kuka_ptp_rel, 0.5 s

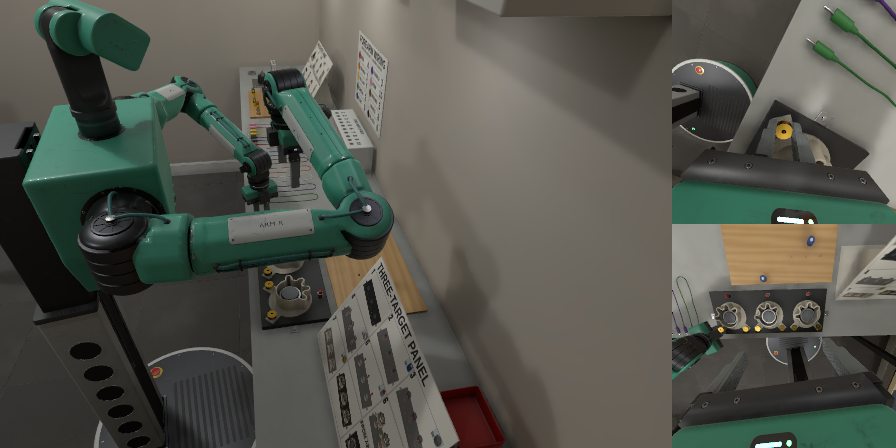R joints 90 12 -68 111 -82 111 -79, 423 31 367, 0 0 -100, 0 -100 0, 110. L joints 62 70 -96 126 62 -71 163, 393 324 22, 0 1 -100, 98 19 0, 22. Torso joints 689. Base. Camera 215 -825 900, 29 73 -62, 94 -34 3

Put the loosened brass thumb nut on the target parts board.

R: PTP_REL {A1 0.03, A2 -0.13, A3 -0.05, A4 -0.12, A5 -0.02, A6 0.01, A7 0.01}
L: PTP_REL {A1 0.04, A2 0.08, A3 -0.07, A4 -0.01, A5 -0.01, A6 0.04, A7 -0.10}
L: GRIP(32.1)
